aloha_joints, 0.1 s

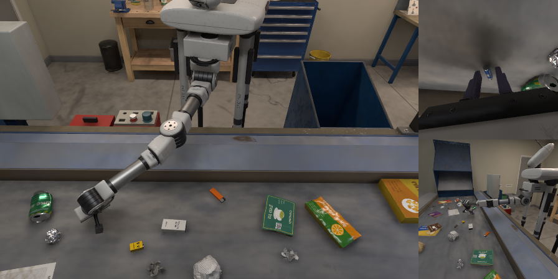R joints -2 82 96 34 59 82 95, 855 -281 856, -27 -42 -87, 84 -54 0, 30. Torso joints 679. Base. Camera 1294 300 1756, -72 -19 -67, -26 96 1
[-0.028, 1.439, 1.674, 0.592, 1.029, 1.429, 1.659, 0.27, 0.679, 0.000, 0.000, 0.000]

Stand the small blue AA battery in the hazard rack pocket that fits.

[-0.026, 1.424, 1.677, 0.589, 1.035, 1.414, 1.665, 0.27, 0.679, 0.000, 0.000, 0.000]
